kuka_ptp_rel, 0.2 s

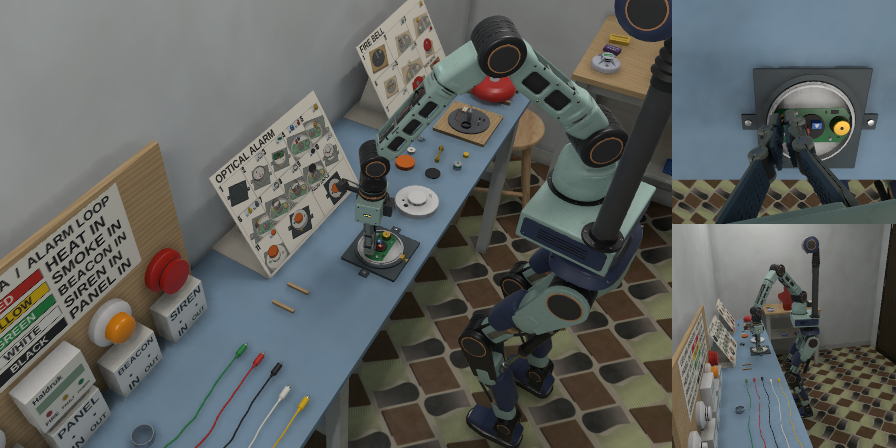R joints -45 43 -2 102 3 35 19, 392 343 849, 0 0 -100, 37 -93 0, 5. Torso joints 380. Base. Camera -217 1255 2046, 43 -55 -71, -79 -61 -1

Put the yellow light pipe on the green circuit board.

PTP_REL {A1 -0.01, A2 -0.08, A3 0.00, A4 0.03, A5 0.00, A6 0.05, A7 0.00}
GRIP(0.0)
